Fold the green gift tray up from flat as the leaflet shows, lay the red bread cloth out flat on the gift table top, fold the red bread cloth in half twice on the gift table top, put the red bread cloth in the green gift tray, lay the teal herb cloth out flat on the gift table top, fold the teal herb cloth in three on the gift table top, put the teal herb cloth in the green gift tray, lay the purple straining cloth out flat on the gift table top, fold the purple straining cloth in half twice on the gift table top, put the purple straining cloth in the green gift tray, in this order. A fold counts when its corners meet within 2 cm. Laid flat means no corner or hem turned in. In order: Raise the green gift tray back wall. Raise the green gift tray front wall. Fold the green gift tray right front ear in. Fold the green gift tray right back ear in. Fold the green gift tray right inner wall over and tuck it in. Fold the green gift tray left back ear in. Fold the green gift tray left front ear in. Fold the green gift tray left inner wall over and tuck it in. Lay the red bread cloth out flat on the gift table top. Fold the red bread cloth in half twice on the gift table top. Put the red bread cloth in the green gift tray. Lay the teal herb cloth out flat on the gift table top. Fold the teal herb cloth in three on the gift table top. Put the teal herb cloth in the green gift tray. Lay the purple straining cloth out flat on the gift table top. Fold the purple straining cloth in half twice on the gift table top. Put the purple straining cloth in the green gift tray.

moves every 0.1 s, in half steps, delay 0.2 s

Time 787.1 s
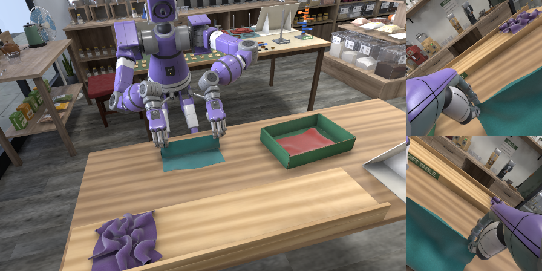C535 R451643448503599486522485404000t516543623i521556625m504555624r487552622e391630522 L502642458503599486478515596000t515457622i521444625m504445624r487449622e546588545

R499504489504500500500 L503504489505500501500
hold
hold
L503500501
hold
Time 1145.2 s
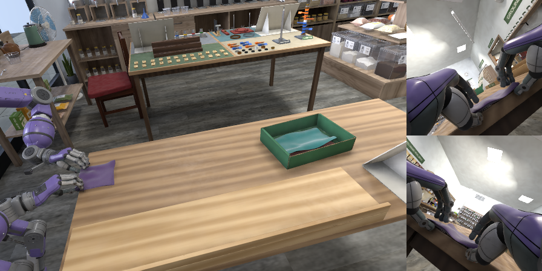C535 R371661414560563549554422532016t515531624i521562625m504561625r487558622e337620313 L366661438576563482437577506019t515470624i521434625m504437625r488440621e298615513

Rt500504500i500496500m500495500r500494500 Lt500494500i500505500m500505500r500505500
Rt500504500i500496500m500495500r500494500 Lt500495500i500505500m500505500r500505500
Rt500499500i500495500m500495500 Lt500501500i500505500m500505500r500505500
Rt500499500i500495500m500495500 Li500505500m500505500r500505500
Ri500495500m500494500 Li500505500m500505500r500505500
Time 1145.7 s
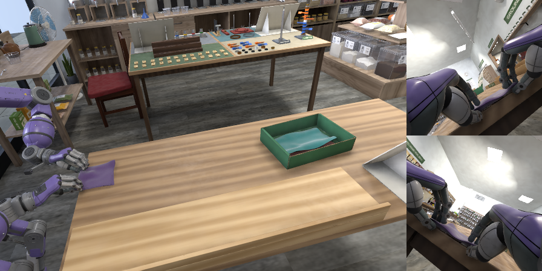C535 R371661414560563549554422532006t515535625i521556625m504555626r487548622e337620313 L366661438575563482437577506008t515466625i521441626m504444625r487447622e298615513

Ri500494500m500494500 Li500506500m500505500
Ri500494499m500494499 Li500506500m500505500
R500500500498500501500t500506499i500497499m500497498 Lt500499500i500506499m500505500
R505494501498500504500t501514497i499494498m501495497 L504494500500500504500t500493498m500502498
R508486502495500507500t501521494i499492497m501494497 L508486502502500508500t501485496i499507497m500504497
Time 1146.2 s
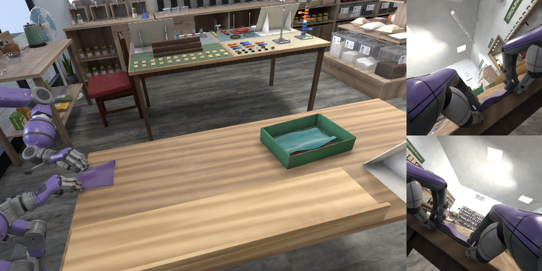C535 R371661414561563549554422532004t515532625i521550626m504550627r487547622e337620313 L366661438576563482437577506004t515468625i521448626m504450626r487453622e298615513

R510480501493498508500t501519494 L511482503501500511500m500504497
R514478501493498508500t500513496i500495498e517474497 L514478504501500511500t500489497i500504498m500503499
R518474503493500508500t500512497m500495498 L515472503501502511500i500503499
R515472505493500511500t500512497 L515470503502502512500t500489497
R514468504493500511500 L514468504502502512500t500488497i499505498
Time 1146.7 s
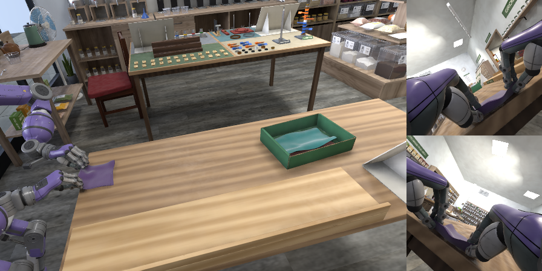C535 R373657415556569546559428537001t516534625i521549625m504550626r487547622e339616312 L368657438570569482431572507001t516467625i521451625m504452625r487453622e299611515

R514468504493498508500 L513470502503500510500t500490497e511466507
R508480502496498505500t500513496i499495498 L509480500501500506500i500505498
hold
R500500500
hold
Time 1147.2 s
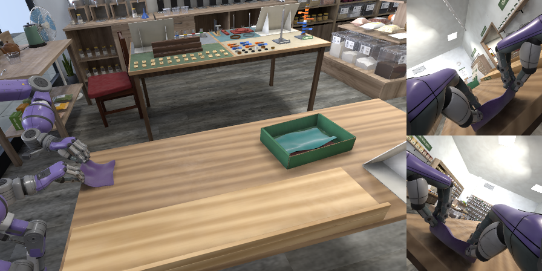C535 R376650415550575543564435541001t516533625i521549625m504550627r487547622e343610312 L371650439564575483425565509001t516466624i521450625m504451626r487453622e301604517

hold
hold
R502500499
hold
R503500501
hold
R500500500
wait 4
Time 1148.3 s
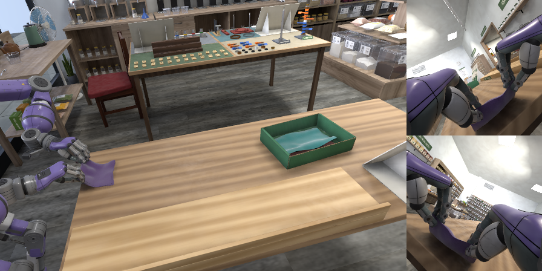C535 R376650415550575543564435541001t516533625i521549625m504549627r487547622e343610312 L371650439564575483425566509001t516466624i521450625m504451626r487453622e301604517

R510488501498502504500 L511488503501500506500
R519476505493502508500 L519474505501498511500
R525468507493502511500t500514496m500494497 L524468505502498512500t500489497
R524470505493502511500 L523470503502498512500t500490497
R524470505493502511500m501495497 L524468502502498512500
R523470503493502511500t500513496e522464510 L524470505502498512500
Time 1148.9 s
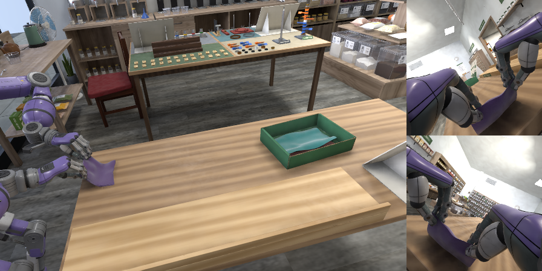C535 R380646416546580539568440542001t516533625i521549625m503549627r487547622e345606313 L374646440558580485420560509001t516466624i521450625m504451626r487453622e303599518

R524468505493502508500e521462509 L526470506501498511500e518460499
R526466506493500508500 L528466505501500511500
R528466505493500508500 L526464506501500511500t500489497
R529466506493500508500 L527464507501500511500t500490497
R527464507493500508500 L529466506501500511500
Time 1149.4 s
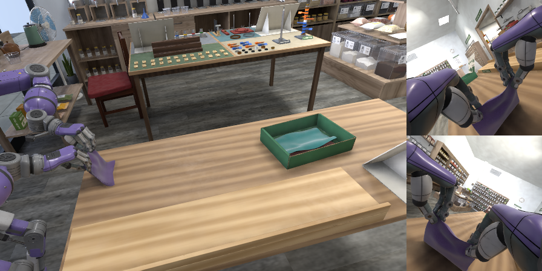C535 R386638417540585534573448545001t516533625i521549625m504549626r487547622e350597315 L380638441550585486415552509001t516466624i521450625m504451626r487453622e307590517

R526462506494498510500 L529464506501502511500
R524458505495498507500 L524458505503502510500e509452495
R519454505497500506500 L518452503502500508500t500489497i499506498e507452496
R518452503497500506500e509456508 L518452503501500506500e504456495
R518452503494500506500 L519452505501500506500t500490497i499505498e502458496
